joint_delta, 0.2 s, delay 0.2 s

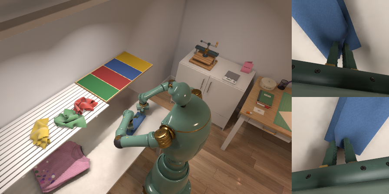R joints 74 31 -92 92 100 -92 -44, 465 -131 806, -6 3 -100, 72 70 -2, 17. L joints 68 27 -84 95 97 -101 -24, 444 98 810, -4 -2 -100, -84 55 2, 11. Torso joints 322. Base. Camera -199 963 2302, 36 -61 -70, -82 -57 8

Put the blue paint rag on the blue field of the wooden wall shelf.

R514557496584511486531516 L511550492587518484544522 B500500500
